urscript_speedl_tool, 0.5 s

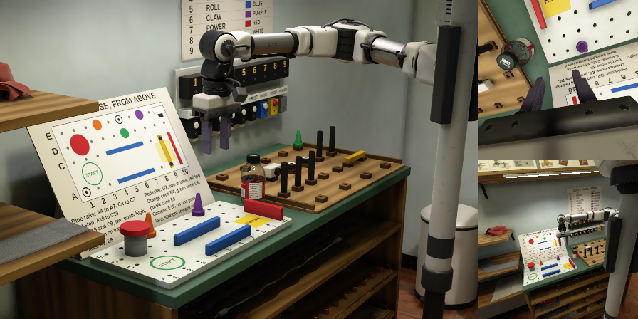R -49 411 1586, -3 100 1, -64 -1 -77, 48. Base. Camera 568, 0 27 96, 100 -1 0

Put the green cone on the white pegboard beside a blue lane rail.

speedl(in_tool([-0.031, -0.236, 0.002, 0.02, -0.10, 0.20]), a=5)
rq_move(145)
set_base([0.000, 0.000, 0.000])
